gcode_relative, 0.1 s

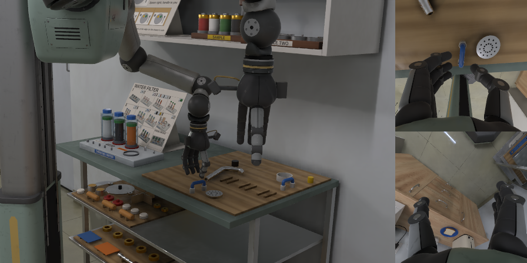R 468 -301 363, 0 0 -100, 0 100 0, 126, tips 0 -75 145, 23 74 147, 0 74 147, -23 74 147. L 332 368 85, 0 0 -100, 59 -81 0, 36, tips 0 28 145, 23 -26 147, 0 -26 147, -23 -26 147. Base. Camera 389 -1231 614, -4 97 -23, 100 4 2

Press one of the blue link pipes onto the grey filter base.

T2 G91 G1 X2.3 Y1.5 Z-8.3 A-0.4 B-0.3 C0.0 S35.3
